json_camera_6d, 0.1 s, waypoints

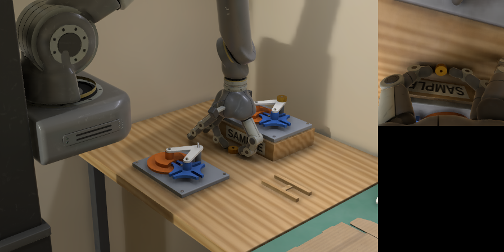R 118 65 1504, 1 91 41, -73 -27 62, 37, tips 0 -31 158, 30 125 157, 0 29 160, -30 125 157. Base. Camera 674, -1 -91 -41
{"arm": {"position": [0.118, 0.065, 1.504], "rotation": [-0.680, 0.304, -0.668, -0.733, -0.274, 0.622], "gripper": 0.037, "thumb": [0.000, -0.031, 0.158], "index": [0.030, 0.125, 0.157], "middle": [0.000, 0.029, 0.160], "ring": [-0.030, 0.125, 0.157]}, "base": [0.000, 0.000, 0.000]}

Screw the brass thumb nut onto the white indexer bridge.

{"arm": {"position": [0.118, 0.065, 1.504], "rotation": [-0.679, 0.304, -0.668, -0.734, -0.274, 0.621], "gripper": 0.035, "thumb": [0.000, -0.029, 0.158], "index": [0.030, 0.125, 0.157], "middle": [0.000, 0.026, 0.160], "ring": [-0.030, 0.124, 0.156]}, "base": [0.000, 0.000, 0.000]}
